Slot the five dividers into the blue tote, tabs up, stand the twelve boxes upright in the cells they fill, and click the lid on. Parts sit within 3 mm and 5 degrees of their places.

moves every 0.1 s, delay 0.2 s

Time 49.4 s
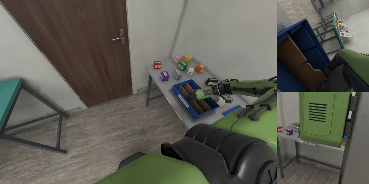C552 R597647355474586544406488469003t515534624i516561626m507543573r490541565e613557296 E475552

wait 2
R500498500
R500491500e500491500
R500482500e500482500
R499475499e500476500
R499474498e500476500
R499476499e500476500
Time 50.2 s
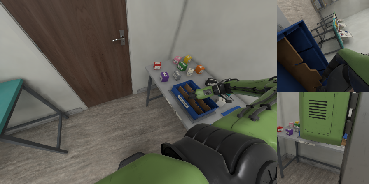C552 R597646356474586544406487469003t515534624i516561626m507543574r490540566e613557296 E475552

R499483499e500481500
R499492499e500490500
hold
hold
B499500499
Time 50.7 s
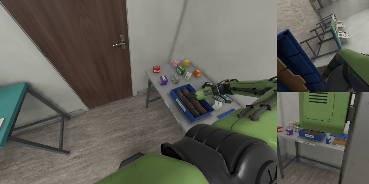C552 R597647355474586544406488469003t515534624i516561626m507543574r490540566e613557296 E475552

B493500495
B481500485
B467501474
R503499495 B454501463
R504498495 B445502457
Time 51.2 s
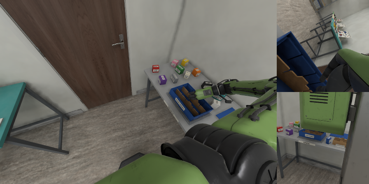C552 R597647355474586544406488469003t515534624i516561626m507543574r490540566e614557294 E475552

B438503451
R500499499 B435503448
B435503450
B438503452
B445502457
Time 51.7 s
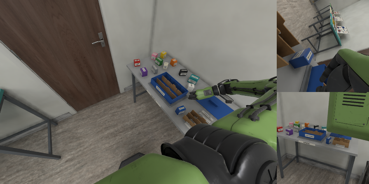C552 R597647355474586544406487469003t515534624i516561626m507543574r490540566e616557291 E475552

B455502466
R497500503 B467501475
B481501485
R496501504
R497501503
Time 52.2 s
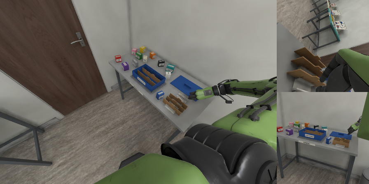C552 R597647356474586545406487469003t515534624i516561626m507543574r490540566e613557297 E475552

hold
hold
hold
hold
hold
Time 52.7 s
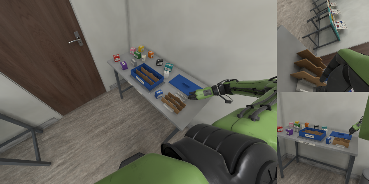C552 R597647355474586544406488469003t515534624i516561626m507543574r490540566e613557295 E475552

hold
R487496502497495498500t500498500i499501500
R473491503493489496500
R455485507489482492500i500501500
R444484507486479490500
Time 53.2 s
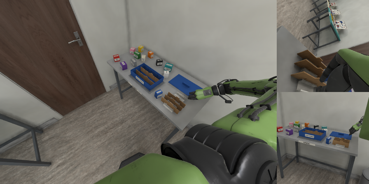C552 R595646355474587543406488467004t515533624i516561626m507543574r490540566e612556297 E475552

R446486506488480490500
R460490503491485492500
R479494500
R493497499
R500499499500500501500
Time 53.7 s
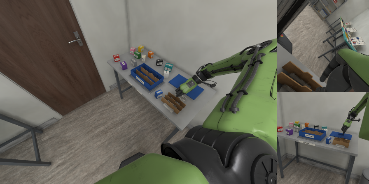C552 R573640357479596517419493441006t515532624i516561626m507543574r490540566e596541318 E475552

hold
R500500500
R500505500e500505500
R500512500e500513500
R500521500e499520501
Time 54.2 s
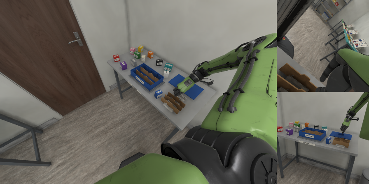C552 R570640357479596516420492440006t515532624i516561626m507543574r490540566e594540320 E475552

R500527501e499523501
R500530501e499525501
R500528501e499524501
R500524501e499523500
R500519501e500522500
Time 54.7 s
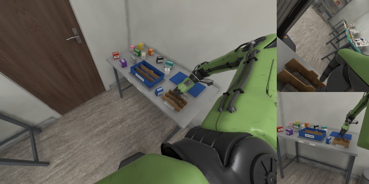C552 R571640357480597516420493440006t515532624i516561626m507543574r490540566e594540320 E475552

R500511501e500514500
hold
hold
hold
hold
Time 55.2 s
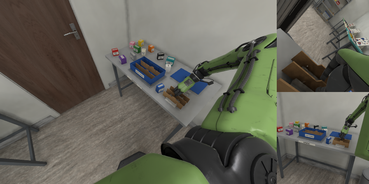C552 R571639358479596516420492440006t515532624i516561626m507543574r490540566e594540320 E475552

Rt500502500i500497500
Rt500505500i500494500
hold
Rt500505500i501494500
Rt500504500i501494499
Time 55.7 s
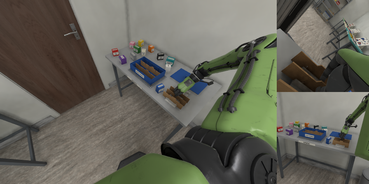C552 R571639357479596516420492440003t515534624i516559626m507543574r490540566e594540320 E475552

Rt500504500
Rt500501500i500498500
Rt501504498i501495498
Rt501508497i502490497m500500497r500500497
Rt501510496i502489496
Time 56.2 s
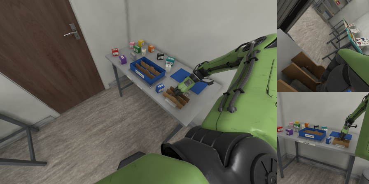C552 R571639357479596516420492440000t515538625i516554626m507543574r490540566e594540320 E475552

Rm500500497r500500497
Rt501510497m500500497r500500497
R499497500m500500497e499497501
R499490500m500500497r500500497e499490501
R500482500m500500497r500501497e499482501
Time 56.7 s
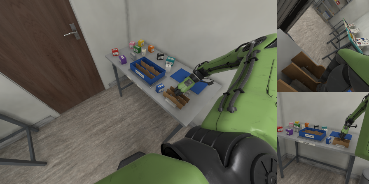C552 R571639357479596516420492440000t515538624i517552626m507543570r490541561e594540320 E475552

R500475499e500477500
R500470499m500500497r500501497e500475500
R500472499e500475500
R500474499e499476500
R500476499m500501498r500501499e499477501
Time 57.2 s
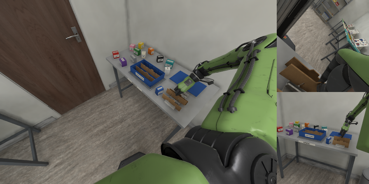C552 R570638358478596515421491440000t515539624i517552626m507543565r490542557e594539320 E475552

R500475499e499477501
R500479499e499477501
R499486499e499482501
Re499492501
hold
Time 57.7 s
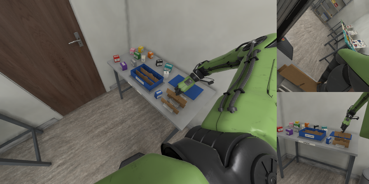C552 R571639358478596515420492440000t515539624i517552626m507544563r490543556e594540320 E475552

hold
hold
hold
R500499499 B502500502
B511500507
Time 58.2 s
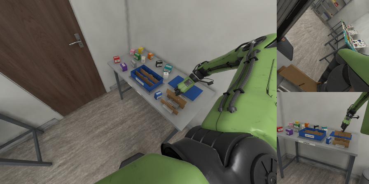C552 R570639357479596516420492440000t515539624i517552626m507544563r490543556e594540320 E475552

B525500514
B540500518
B552500521
B560501527
R498500501 B563501531
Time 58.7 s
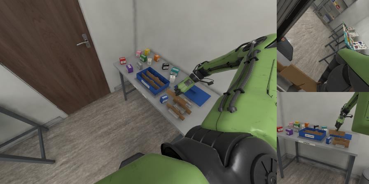C552 R570639358478596516420492440000t515539624i517552626m507544563r490543556e594540320 E475552

B562501532
B557500529
R500499499 B548500525
B536499519
B521499512
